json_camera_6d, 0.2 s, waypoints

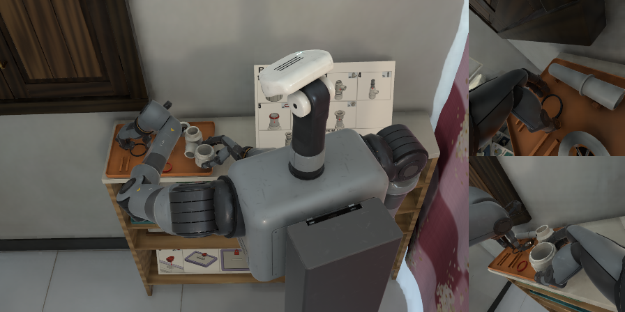R -89 2 1677, -85 39 36, -7 -75 65, 52, tips 17 14 124, 27 82 125, 6 83 124, -14 43 57. L -317 -30 1780, 6 65 75, 93 24 -28, 60, tips 17 -8 124, 27 -85 125, 6 -85 124, -13 -40 67. Base. Camera 1325, -6 -65 -75
{"right": {"position": [-0.089, 0.002, 1.677], "rotation": [-0.528, -0.529, -0.665, -0.068, -0.754, 0.653], "gripper": 0.052, "thumb": [0.017, 0.014, 0.124], "index": [0.027, 0.082, 0.125], "middle": [0.006, 0.083, 0.124], "ring": [-0.014, 0.043, 0.057]}, "left": {"position": [-0.317, -0.030, 1.780], "rotation": [0.358, -0.718, 0.597, 0.932, 0.235, -0.276], "gripper": 0.060, "thumb": [0.017, -0.008, 0.124], "index": [0.027, -0.085, 0.125], "middle": [0.006, -0.085, 0.124], "ring": [-0.013, -0.040, 0.067]}, "base": [0.000, 0.000, 0.000]}

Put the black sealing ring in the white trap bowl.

{"right": {"position": [-0.089, 0.002, 1.677], "rotation": [-0.527, -0.529, -0.665, -0.065, -0.755, 0.652], "gripper": 0.037, "thumb": [0.022, 0.049, 0.114], "index": [0.026, 0.064, 0.122], "middle": [0.006, 0.061, 0.119], "ring": [-0.013, 0.043, 0.057]}, "left": {"position": [-0.317, -0.030, 1.780], "rotation": [0.358, -0.719, 0.596, 0.932, 0.236, -0.275], "gripper": 0.044, "thumb": [0.017, -0.018, 0.124], "index": [0.026, -0.075, 0.125], "middle": [0.006, -0.075, 0.124], "ring": [-0.013, -0.040, 0.066]}, "base": [0.000, 0.000, 0.001]}
